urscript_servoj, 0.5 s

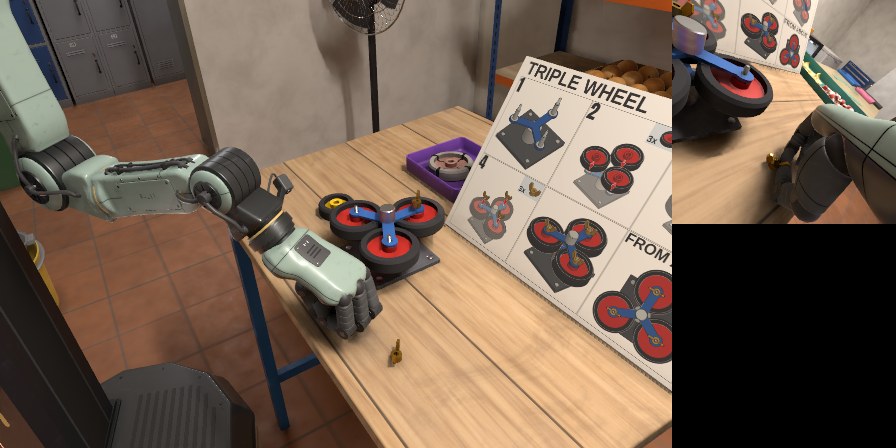R joints 36 3 101 -1 -63 1, 524 -300 842, 6 -4 -100, 80 -60 7, 0, tips 22 42 128, 25 66 131, 8 52 89, -13 48 80. Torso joints 705. Camera 476 -818 1377, 8 82 -57, 98 -16 -9
servoj([0.6279, 0.0473, 1.7714, -0.0088, -1.1018, 0.0184])
rq_move(255)
set_thumb([0.022, 0.042, 0.128])
set_index([0.025, 0.066, 0.131])
set_middle([0.008, 0.052, 0.089])
set_ring([-0.013, 0.048, 0.080])
set_torso([0.705])

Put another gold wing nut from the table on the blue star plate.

servoj([0.6274, 0.0544, 1.8083, -0.0056, -1.1455, 0.0141])
set_thumb([0.023, 0.047, 0.126])
set_index([0.026, 0.059, 0.128])
set_middle([0.008, 0.052, 0.086])
set_ring([-0.013, 0.049, 0.077])
